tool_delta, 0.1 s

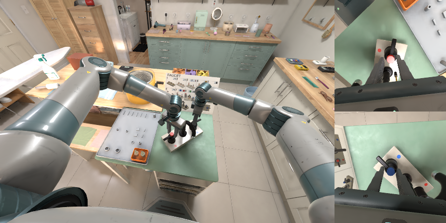R 189 658 502, 0 100 0, -36 0 -93, 39. L 32 657 399, 0 100 0, -78 0 62, 39. Base. Head 10 48. Camera 776, 0 75 67, 100 0 0

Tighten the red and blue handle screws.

R500500500500500493500 L501500500500500455500 B500500500
